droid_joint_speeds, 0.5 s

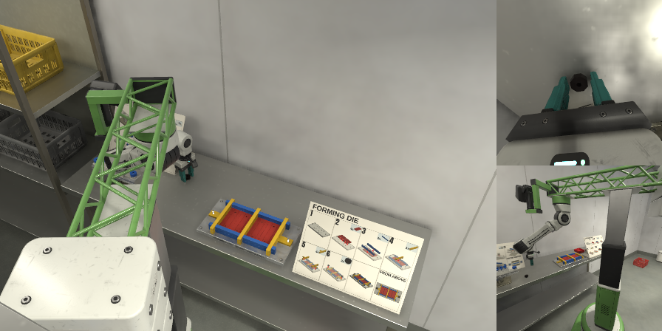R joints -54 58 100 88 -57 -80 -89, 768 1 19, 0 0 -100, -76 64 0, 42. Torso joints 602. Base. Camera -844 -316 1475, 76 1 -65, 0 -100 -1

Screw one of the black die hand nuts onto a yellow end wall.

[0.00, -0.01, 0.00, -0.01, 0.00, 0.00, 0.01, 0.98, 0.000, 0.000, 0.000, 0.000]
